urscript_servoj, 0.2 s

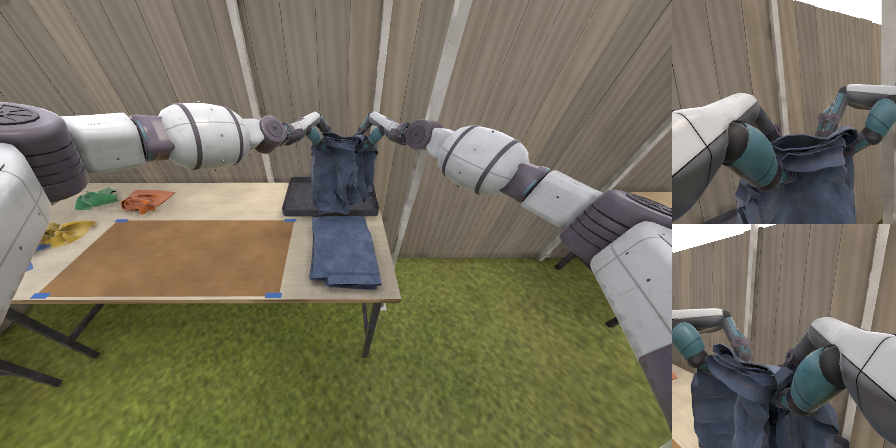R joints 83 39 -74 77 92 -18 13, 926 -77 1228, 32 64 -69, 81 19 55, 7, tips 19 35 154, 33 60 154, 6 64 155. L joints 105 34 -110 77 138 2 -10, 927 17 1228, 32 -64 -69, -82 18 -55, 7, tips 21 -36 155, 31 -63 155, 5 -64 156. Torso joints 564. Base. Head 0 42. Camera 119 0 1551, 74 0 -67, 0 -100 0
servoj([1.4537, 0.6795, -1.2847, 1.3365, 1.6072, -0.3070, 0.2308]) # right
rq_move(241) # right
set_thumb([0.019, 0.035, 0.154]) # right
set_index([0.033, 0.060, 0.154]) # right
set_middle([0.006, 0.064, 0.155]) # right
servoj([1.8263, 0.5926, -1.9163, 1.3427, 2.4148, 0.0305, -0.1765]) # left
rq_move(239) # left
set_thumb([0.021, -0.036, 0.155]) # left
set_index([0.031, -0.063, 0.155]) # left
set_middle([0.005, -0.064, 0.156]) # left
set_torso([0.564])
set_base([0.000, 0.000, 0.0000])
set_head([-0.0012, 0.7323])

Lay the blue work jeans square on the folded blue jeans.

servoj([1.4526, 0.6807, -1.2852, 1.3378, 1.6063, -0.3081, 0.2308]) # right
rq_move(255) # right
set_thumb([0.024, 0.070, 0.143]) # right
set_index([0.029, 0.043, 0.146]) # right
set_middle([0.007, 0.054, 0.150]) # right
servoj([1.8272, 0.5939, -1.9200, 1.3454, 2.4156, 0.0329, -0.1765]) # left
rq_move(255) # left
set_thumb([0.024, -0.070, 0.143]) # left
set_index([0.029, -0.044, 0.147]) # left
set_middle([0.007, -0.052, 0.150]) # left
set_head([-0.0012, 0.7308])
